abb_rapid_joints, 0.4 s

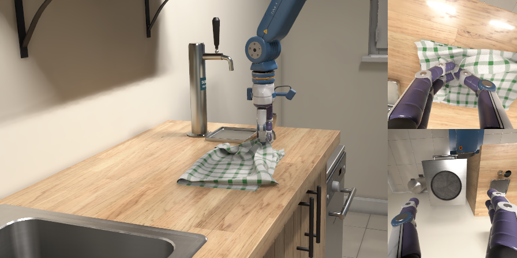R joints 164 1 84 -1 -79 -90, 532 -234 1334, 0 0 -100, 0 100 0, 126, tips 0 -75 146, 12 74 147, -12 74 147. L joints 137 35 108 -50 -32 -61, 485 370 977, 0 -1 -100, -18 98 -1, 0, tips 0 11 145, 12 -3 146, -12 -2 146. Torso joints 838. Camera 76 1709 1340, 40 -88 -23, -91 -41 -4
T_ROB_R: MoveAbsJ [164.5,1.3,84.4,-1.3,-79.2,-90.3], vmax, fine, tool0;
T_ROB_R: g_MoveTo 126.1;
T_ROB_R: Set_thumb [0.0,-74.9,145.6];
T_ROB_R: Set_index [11.5,73.6,146.7];
T_ROB_R: Set_middle [-11.5,73.6,146.7];
T_ROB_L: MoveAbsJ [137.1,35.4,107.8,-49.6,-32.5,-60.9], vmax, fine, tool0;
T_ROB_L: g_MoveTo 0.0;
T_ROB_L: Set_thumb [0.0,10.6,145.2];
T_ROB_L: Set_index [11.5,-2.8,146.2];
T_ROB_L: Set_middle [-11.5,-1.8,146.1];
Set_torso [838.4];

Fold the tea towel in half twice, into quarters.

T_ROB_L: MoveAbsJ [137.1,35.1,109.5,-51.4,-31.6,-61.2], vmax, fine, tool0;
T_ROB_L: Set_thumb [0.0,-6.0,136.4];
T_ROB_L: Set_index [11.5,9.4,140.2];
T_ROB_L: Set_middle [-11.5,10.8,139.7];
